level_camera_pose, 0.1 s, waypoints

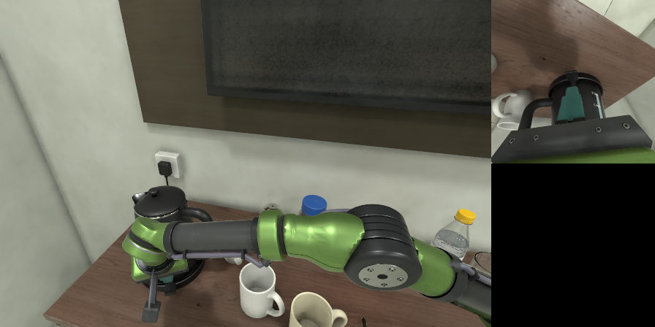R -174 480 364, -12 91 40, -95 1 -30, 0. Camera 574, 0 48 88, 100 0 0
R457620341488591540405501470000

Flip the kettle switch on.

R457623341
